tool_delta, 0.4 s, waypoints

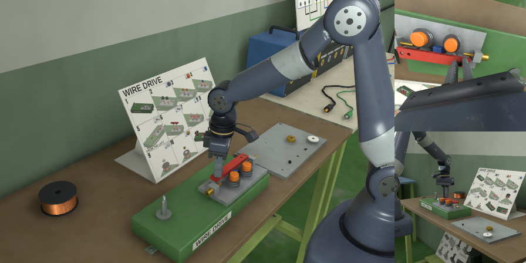R 86 612 861, 0 100 0, -21 0 -98, 14. Base. Camera 719, 2 49 87, 100 -4 0

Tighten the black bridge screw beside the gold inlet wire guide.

R500500500500499486510 B500500500
